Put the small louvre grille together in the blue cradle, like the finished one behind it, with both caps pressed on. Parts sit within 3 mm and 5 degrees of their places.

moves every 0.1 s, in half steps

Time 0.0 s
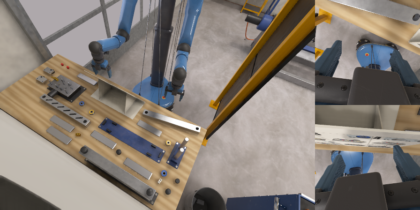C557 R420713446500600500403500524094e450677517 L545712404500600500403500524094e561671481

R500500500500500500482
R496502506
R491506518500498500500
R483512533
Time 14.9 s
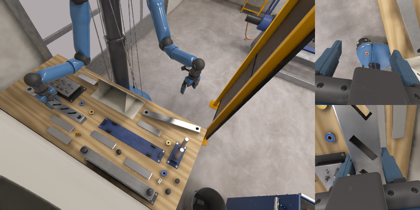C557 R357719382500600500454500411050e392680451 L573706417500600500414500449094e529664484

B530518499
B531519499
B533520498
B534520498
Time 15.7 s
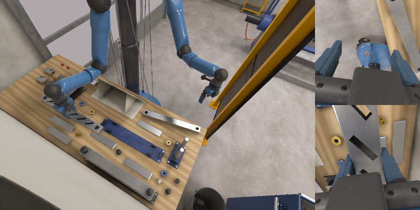C557 R387719366500600500454500411050e422680435 L603706399500600500414500449094e560664467

B537523498
B537523498
B538522499
B538522499
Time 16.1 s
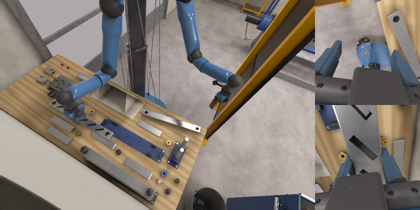C557 R404719357500600500453500412050e439680426 L620706389500600500414500450094e577664457

B537522498
B537523498
B537522498
B536522499
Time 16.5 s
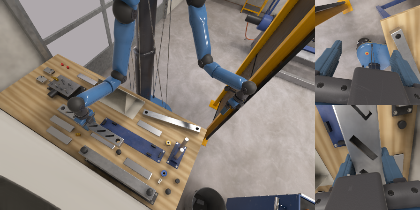C557 R420719348500600500453500412050e456680417 L636706379500600500413500450094e593664447

B536521499
B535521499
B534521498
B533520498
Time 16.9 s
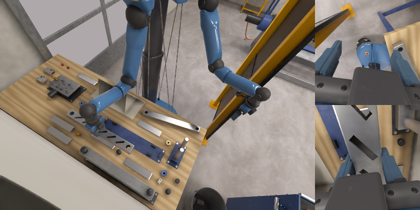C557 R435719340500600500452500412050e471680408 L652706370500600500413500451094e609664438

B532519499
B531518499
B530518499
B528517499
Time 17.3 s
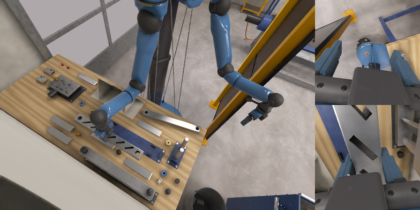C557 R449719332500600500452500412050e485680400 L666706362500600500413500451094e623664430

B526516499
B525515499
B524514499
B522513499
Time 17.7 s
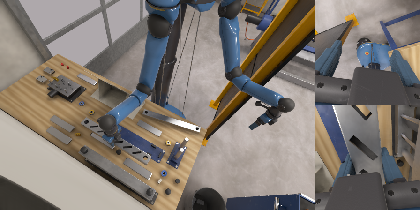C557 R460719326500600500452500412050e497680394 L676706355500600500413500451094e635664423

B519512499
B517511499
B516509499
B514508500
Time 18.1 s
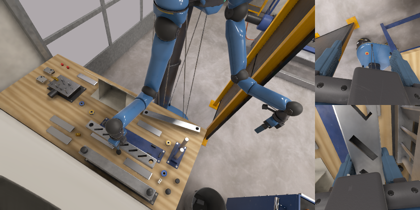C557 R467719322500600500451500413050e504680390 L684706350500600500413500451094e643664418

B512507500
B510506500
B507505499
B505503499
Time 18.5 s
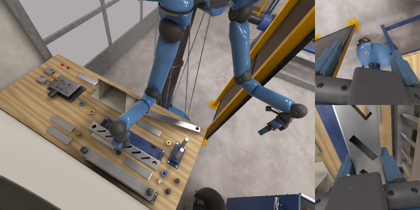C557 R471719320500600500451500413050e509680387 L688706348500600500413500451094e647664415

B503502500
hold
hold
hold
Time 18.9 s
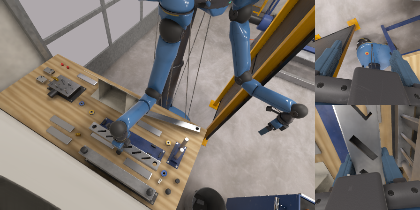C557 R471719320500600500451500413050e510680387 L688706348500600500413500451094e648664415

hold
hold
R502504508
R505514518
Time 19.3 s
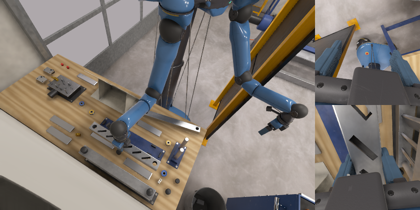C557 R472720321500600500451500413050e510680387 L688706348500600500413500451094e648664415

R505526528
R505534536
R510544546
R512548548
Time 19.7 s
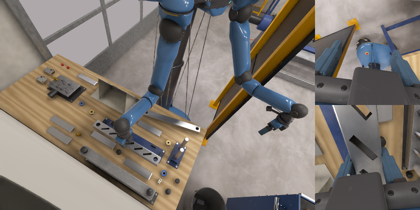C557 R473730329500600500451500413050e514683395 L688706348500600500413500451094e648664415

R512552548
R510552550500498500500
R510552550
R510550548
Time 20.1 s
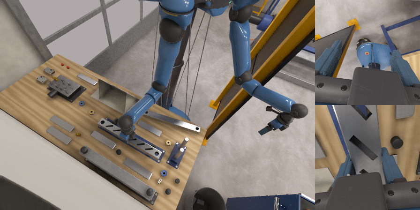C557 R476742340501600500452500412050e520684405 L688706348500600500413500451094e648664415

R509552544500500502500
R507554540
R507554530
R505548518
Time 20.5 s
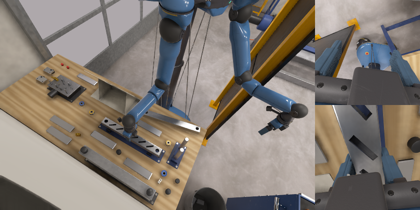C557 R477755347500600500452500412050e524685411 L688706348500600500413500451094e648664415

R502536510
R500524506
R500510504
hold
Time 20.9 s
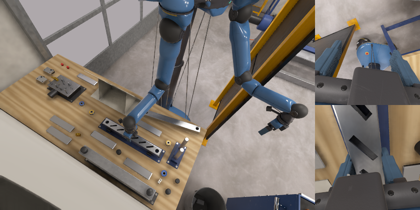C557 R477760348500600500452500412050e524685411 L688706348500600500413500451094e648664415

hold
hold
R498504500
R494512500
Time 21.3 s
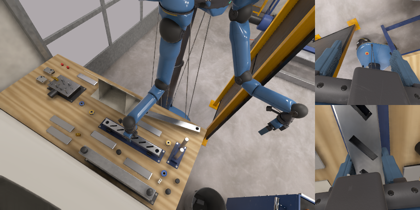C557 R477761348501600499453500412050e524685411 L688706348500600500413500451094e648664415

R494516500
R496514500
R498514500
R498520500
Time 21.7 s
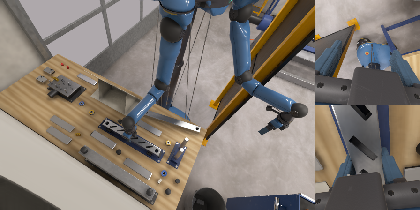C557 R477762348501600499453500412050e523684410 L689706348500600500413500451094e648664415

R498522500
hold
hold
R498508502
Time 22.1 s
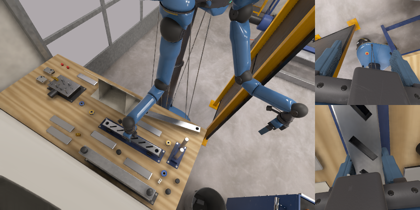C557 R477762348501600499453500412050e523685410 L689706348500600500413500451094e648664415

R496498502
R494494502
R494492500
R496496502
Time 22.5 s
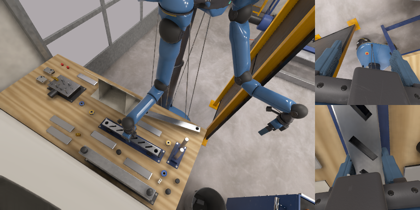C557 R476762349500600501452501412050e523685410 L688706347500600500413500451094e648664415

R498500500
R498504500
R498504500
R498502500
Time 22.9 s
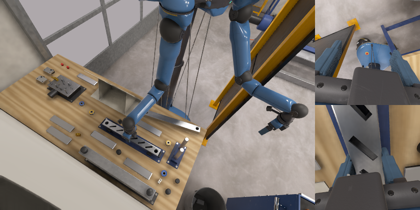C557 R476764349499600501452500412050e523685410 L688706348500600500413500451094e648664415

hold
hold
hold
R498500500
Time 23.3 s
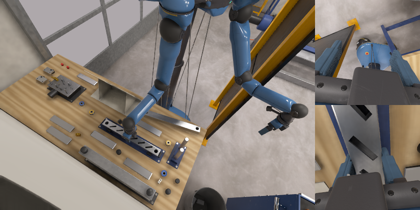C557 R476764349499600501452500412050e523685410 L688706348500600500413500451094e648664415

R500504500500500500500
R500506500
R500506500
hold
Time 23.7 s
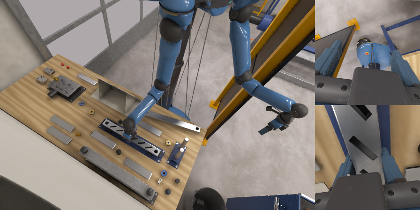C557 R476764349498600501452500412050e523685410 L688706348500600500413500451094e648664415

R500506500
hold
hold
R500508500
R500512500
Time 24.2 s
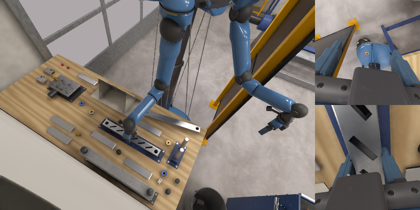C557 R476764349498600501452500412050e523685410 L688706348500600500413500451094e648664415

R500514500
R500516500
hold
hold
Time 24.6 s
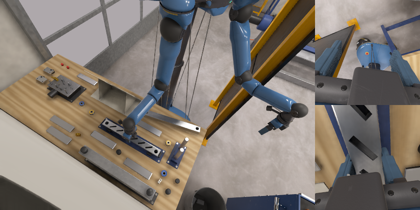C557 R476764349498600501452500412050e523685409 L689706348500600500413500451094e648664415

R500510500500500498514
R500500500500500498518
R500498500
hold
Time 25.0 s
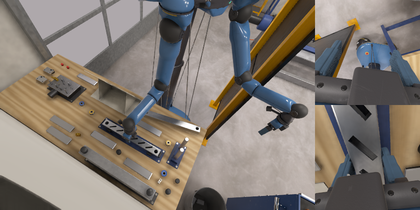C557 R476764348499600501452500412060e523685410 L688706348500600500413500451094e648664415

hold
hold
hold
hold
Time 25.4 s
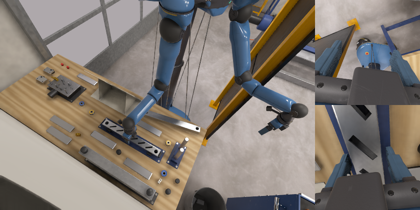C557 R476764349499600501452500412068e523685410 L688706348500600500413500451094e648664415

hold
R500486500
R500470500
R500454496502500502500
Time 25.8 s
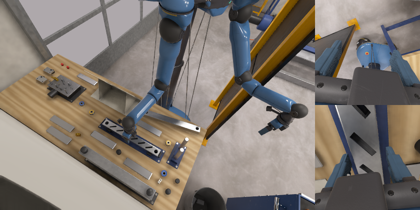C557 R476760348499600501452501412068e523685410 L688706348500600500413500451094e648664415

R498448490506498506500
R491456478516498509500
R487470464522498513500
R488478452527498519500
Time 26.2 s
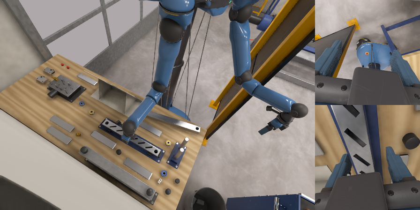C557 R474751343490599514453508412068e520684405 L688706348500600500413500451094e648664415

R492478446527498523500
R496470442525498525500
R502462440523498527500
R508454438519498529500
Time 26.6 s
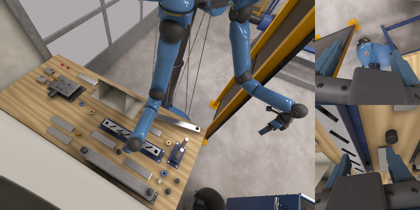C557 R473744329471590532452515414068e516681388 L688706348500600500413500451094e648664415

R512448436517498531500
R520442433513498534500
R528438433511498534500
R534434435507498534500
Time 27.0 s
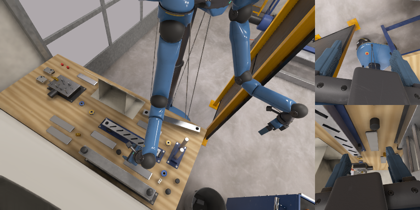C557 R478731314449576540450511414068e518675371 L688706348500600500413500451094e648664415

R536430437505498534500
R536434445503498530500
R535442455501498526500
R527456467501498518500
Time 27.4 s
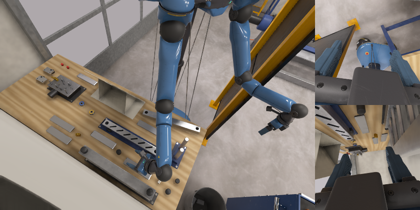C557 R486717303433562541450502414068e524668359 L688706348500600500413500451094e648664415

R519470479500498512500
R510486490
hold
hold
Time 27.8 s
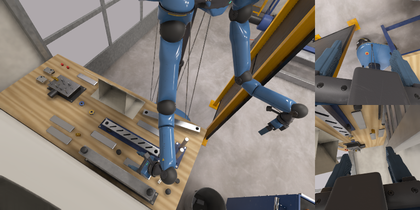C557 R487714300430559540450501413068e526665356 L688706348500600500413500451094e648664415

hold
hold
hold
R500506500e500506500 L500506500e500506500
R500516500e500518500 L500516500e500518500
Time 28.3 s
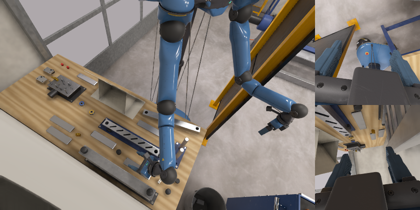C557 R487715300430559540450501413068e526666356 L688706348500600500413500451094e648665415

R500528500e500530502 L500528500e500530500
R500538500e500538500 L500538500e500538500
R500548500e500540500 L500548500e500542502
R500550500e500540498 L500550500e498542502
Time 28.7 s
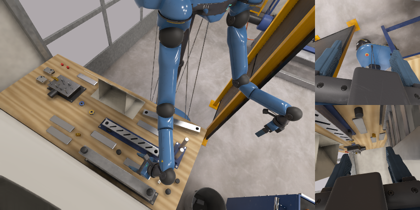C557 R487724300430559540450501413068e526673355 L688715348500600500413500451094e648672415

R500544500e500540500 L500544500e500542502
R500542500e500540500 L500542502e500542500
R498542500e500540500 L500542502e500542500
R498538502e500542502 L500538500e500540500
